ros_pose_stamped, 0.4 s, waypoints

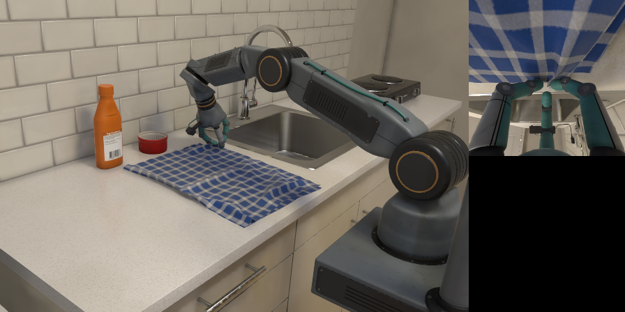R 733 -187 926, -2 -43 -90, 84 -49 22, 15, tips 0 -15 144, 13 8 144, -14 8 144. Camera -139 882 1412, 56 -74 -36, -78 -62 5
pose: {position: {x: 0.7334, y: -0.1867, z: 0.9259}, orientation: {x: 0.856, y: 0.467, z: -0.114, w: 0.191}}
gripper: {position: 0.0152}
thumb: {thumb_x: 0.0000, thumb_y: -0.0151, thumb_z: 0.1436}
index: {index_x: 0.0135, index_y: 0.0082, index_z: 0.1437}
middle: {middle_x: -0.0137, middle_y: 0.0079, middle_z: 0.1440}

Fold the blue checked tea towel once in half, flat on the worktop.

pose: {position: {x: 0.7294, y: -0.1845, z: 0.9239}, orientation: {x: 0.855, y: 0.468, z: -0.114, w: 0.191}}
gripper: {position: 0.0000}
thumb: {thumb_x: 0.0000, thumb_y: -0.0105, thumb_z: 0.1429}
index: {index_x: 0.0065, index_y: 0.0038, index_z: 0.1416}
middle: {middle_x: -0.0061, middle_y: 0.0036, middle_z: 0.1412}
